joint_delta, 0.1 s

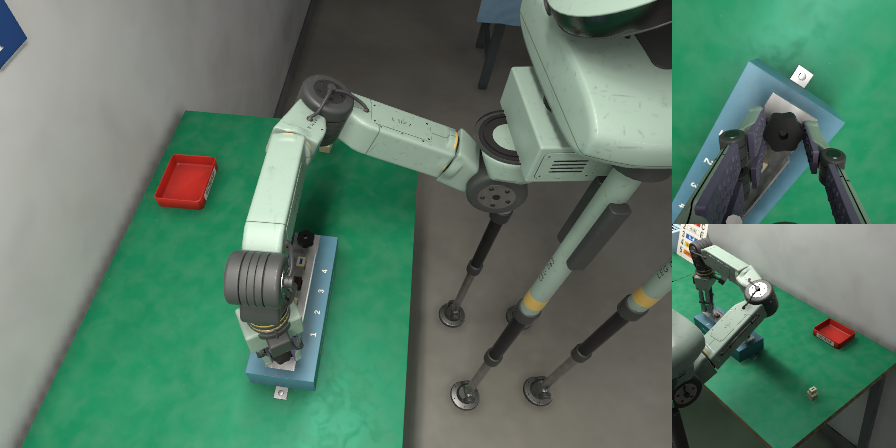R joints 12 111 -84 94 -68 94 149, 632 315 100, 0 0 -100, 91 41 0, 33. Torso joints 555. Base. Camera 528 599 857, 1 -58 -81, -100 0 -2

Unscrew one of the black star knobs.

R495473524498475526211467 B500500500
